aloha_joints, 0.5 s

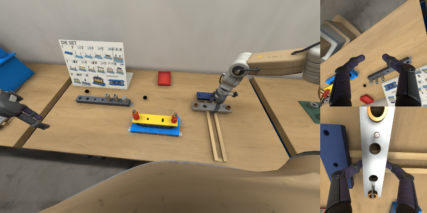R joints 93 43 -126 83 -56 5 -35, 408 -390 30, 0 0 -100, -97 24 0, 49, tips 0 -32 146, 0 34 146. L joints 138 58 -132 118 -78 20 9, 327 399 235, 0 0 -100, 70 71 0, 42, tips 0 29 146, 0 -29 147. Torso joints 540. Base. Head -9 56. Camera 90 -11 597, 54 -8 -83, -15 -99 0
[2.403, 1.014, -2.311, 2.063, -1.369, 0.341, 0.150, 0.33, 0.000, 0.029, 0.146, 0.000, -0.029, 0.147, 1.625, 0.757, -2.201, 1.454, -0.972, 0.095, -0.610, 0.39, 0.000, -0.032, 0.146, 0.000, 0.034, 0.146, 0.540, 0.000, 0.000, 0.000, -0.152, 0.983]

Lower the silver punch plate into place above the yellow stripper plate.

[2.404, 1.016, -2.311, 2.067, -1.370, 0.339, 0.151, 0.33, 0.000, 0.030, 0.146, 0.000, -0.030, 0.147, 1.679, 0.783, -2.189, 1.505, -1.021, 0.099, -0.596, 0.27, 0.000, 0.002, 0.132, 0.000, -0.015, 0.123, 0.540, 0.000, 0.000, 0.000, -0.153, 0.983]
